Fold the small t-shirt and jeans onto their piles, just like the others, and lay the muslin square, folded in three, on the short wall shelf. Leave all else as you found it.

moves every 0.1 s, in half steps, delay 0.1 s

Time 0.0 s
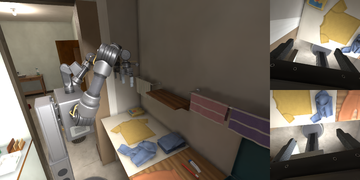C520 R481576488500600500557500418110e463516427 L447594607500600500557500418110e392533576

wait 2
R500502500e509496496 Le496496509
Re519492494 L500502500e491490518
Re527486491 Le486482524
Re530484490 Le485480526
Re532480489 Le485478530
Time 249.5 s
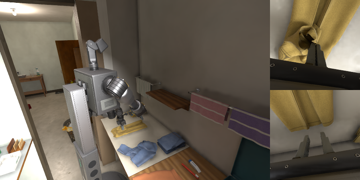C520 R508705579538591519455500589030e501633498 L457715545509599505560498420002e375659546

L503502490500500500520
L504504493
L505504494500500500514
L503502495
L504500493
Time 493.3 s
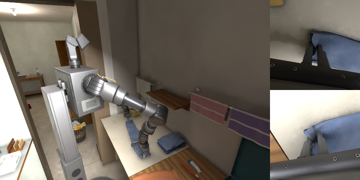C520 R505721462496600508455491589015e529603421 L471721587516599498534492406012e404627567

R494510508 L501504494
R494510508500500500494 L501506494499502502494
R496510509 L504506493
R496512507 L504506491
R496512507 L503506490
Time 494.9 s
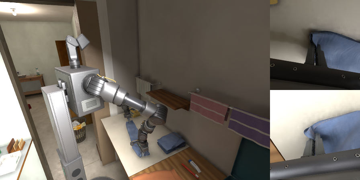C520 R503720464496600508455491589004e529604423 L472721585515599498533493406004e404628566

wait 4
R498508499 L499502497
R498504499e500500509 L501494494
R498498499 L502486492
R497492501 L505476489
R497486501 L504472488
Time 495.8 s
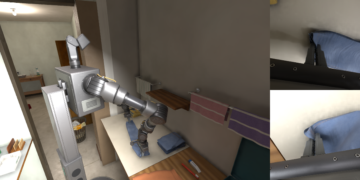C520 R503720464496600508455491589004e530603424 L472719584515599498533493406004e402629566

R496484503 L504472488
R497488501 L502482492e497498505
hold
hold
L500500500
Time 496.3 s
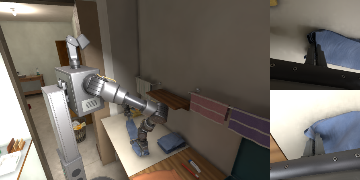C520 R503717465496600508455491589004e530601424 L473715582515599498533493406004e401629567

R500500500
hold
hold
L503492495
L506484487500498500500
L509474478501498498500
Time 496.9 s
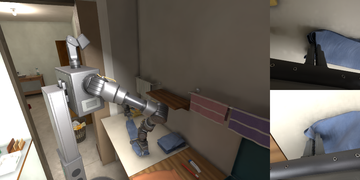C520 R503717465496600508455491589004e530601424 L473714582515599498533493406004e401630566

L509472473501498498500
L512470472501498498500
L513472473
L513474473499498497500
L512476472
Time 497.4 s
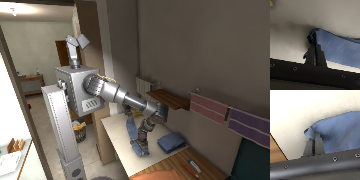C520 R503717465496600508455491589004e530601424 L476707575516599499535493407004e400632563

L510476471
L509476473500498500500
L511480474
L512482472501498498500
L512486470
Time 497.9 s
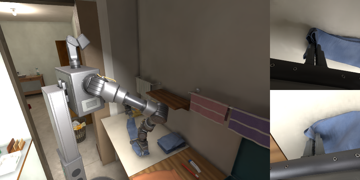C520 R503717465496600508455491589004e530601424 L478701569517598499536493407004e401633559

L511492470
L511500470500498500500
L512506468
L512510468500498500500
L512512466500498500500
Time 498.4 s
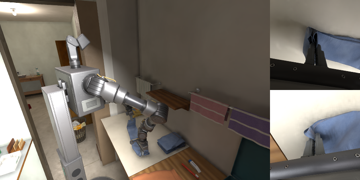C520 R503717465496600508455491589004e530601424 L481700561518598500537493408004e403634555

L512516468498496499500
L510518467
L511518470500498500500
L511518470500498500500
L511520474
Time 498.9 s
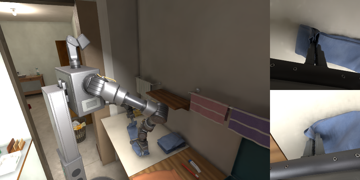C520 R503717465496600508455491589004e530601424 L484704553518598499539492408004e404635551

L510524476500498500500
L510526476500498500500
L510528476
L507528477
L506526479500498500500
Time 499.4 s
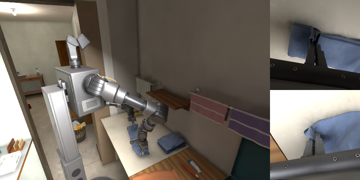C520 R503717465496600508455491589004e530601424 L487711547518598499541492409004e407634548

L506520483
L504516487
hold
hold
L500500500
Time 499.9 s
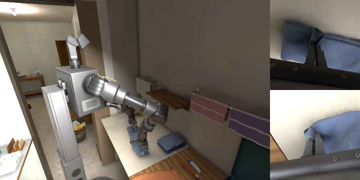C520 R503717465496600508455491589004e530601424 L488715544518598500541492409004e409634547

hold
hold
L496504500505500503500
L494506499512500508500
L492508498515500510500
L495506497513500509514
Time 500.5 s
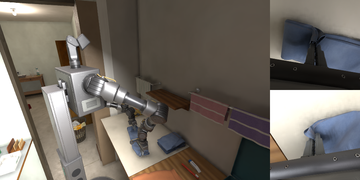C520 R503717465496600508455491589004e530601424 L487716544514599505541499409004e410633546

L496506496508500506505
L499502493504500502518
L500500491
L503500490
L504500493e516488504
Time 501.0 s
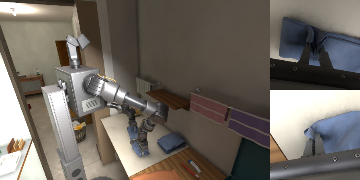C520 R503717465496600508455491589004e530601424 L487717542512599509541504409022e411633544

Le523478516
Le526474520
L498500499499500502508e522478513
L503500495e519484503
L505500489
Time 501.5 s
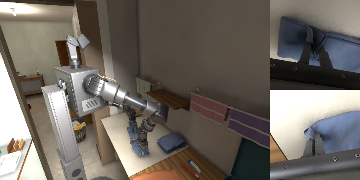C520 R503717465496600508455491589004e530602424 L487717541511599509541504409030e416628547

L508500484500500500500
L507498481
L507498481
L507500481
L509500482
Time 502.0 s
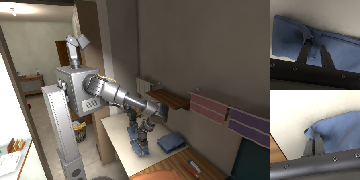C520 R503717465496600508455491589004e530602424 L489717537511599509542504409030e419627544

L509498482
L506498483
L506498483
L507500486
L508498488
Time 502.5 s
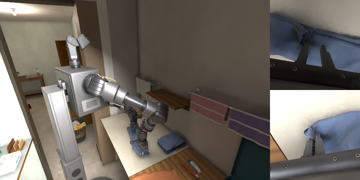C520 R503717465496600508455491589004e530602424 L491716533511599509541504409030e421626540

L504494491
L504486493500500500505
L504478493
L503474495
L502472496
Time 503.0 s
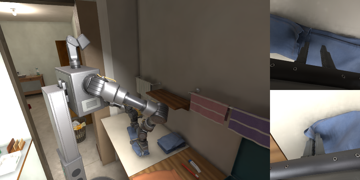C520 R503717465496600508455491589004e530602424 L492713531511599509541504409035e421626540

L498474504500500500504
L492476516498500499500
L484478532495502497506
L476478553491504496500
L469480567489504495505e460510558
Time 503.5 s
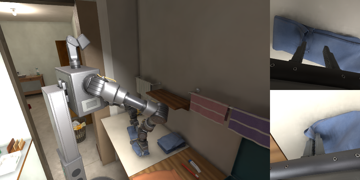C520 R503717464496600508455491589004e530602424 L490707536513599506540501408045e415629546

L469486572489504495500
L471490566491504496500
L477496555490502497500
L481502547492502498505
L483508543495502497500
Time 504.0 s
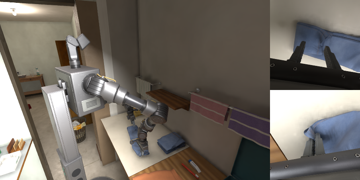C520 R503717465496600508455491589004e530601424 L483705551516599498538492408055e407630558

L482510540495502497500
L483510534
L485510530496500498503
L490508524
L492506521498500499500
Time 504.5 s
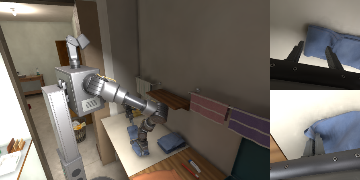C520 R503717465496600508455491589004e530601424 L480707560518598495537488408058e403630563

hold
hold
hold
L500506500496500498497
L500516500492500498504
L498524499487500498500
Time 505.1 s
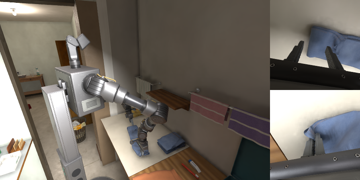C520 R503717465496600508455491589004e530601424 L479708561519598493537486408058e403630564

L500526500486498497490
L498528499487498498500
L498526499492498498500
L496524498496500500500
L496522498
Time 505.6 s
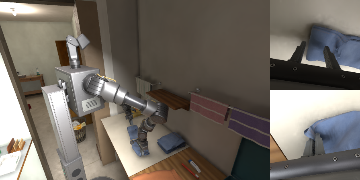C520 R503717465496600508455491589004e530601424 L479715561520597484537477410048e405629563

L498520499
L500520500500500500505
L502516501
L501510498
L501504498501500498494
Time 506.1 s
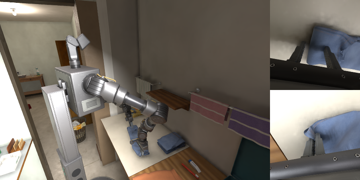C520 R503717465496600508455491589004e530601424 L479719561520597483537477410053e407628561

L499502497500500500487
L500502496500500500500
L503502495500500500486
L504502491
L504500491500500500490
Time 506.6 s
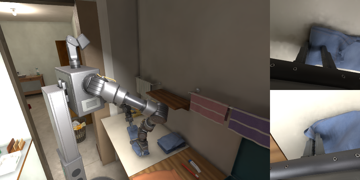C520 R503717465496600508455491589004e530601424 L479720560520596483537477410032e408628561

L504500488500500500490
L503502490500500500494
L503502490
L504502493500500500491
L504504493500500500491
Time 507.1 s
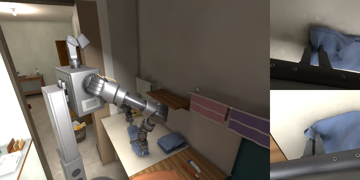C520 R503717465496600508455491589004e530601424 L480720558520596483537477410014e408629560

L502506492
L502506492
L503506490500500500493
L502508492500500500493
L499508493500500500495
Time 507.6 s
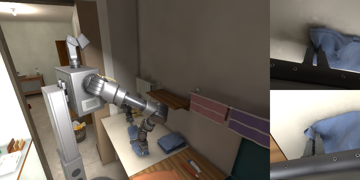C520 R503717465496600508455491589004e530601424 L481719556521596483537477410010e408629559

L499508493499500502495
L500510496499500502495
L500508496
hold
hold
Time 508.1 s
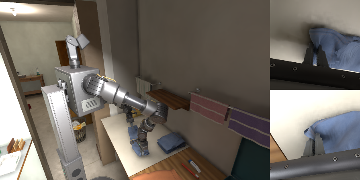C520 R502717464496600508455491589004e530601424 L481719555520597483537477410010e409629558

hold
R500496500 L499502497501500498500
R500494500 L499494493504500500500
R501488503 L502482492507502499500
R501486503 L504470491510502498500
R499482502 L504464491513502497500
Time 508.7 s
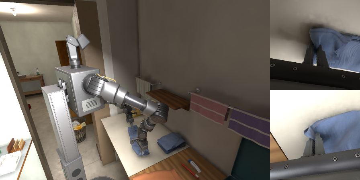C520 R503716465496600508455491589004e531600423 L482717554521597487536480409009e406631559

R497484501 L503464490513502497500
R497486501 L503468495512502499500
R500490500 L502474496509500500500
R502494501 L502484496504500500500
R500496500
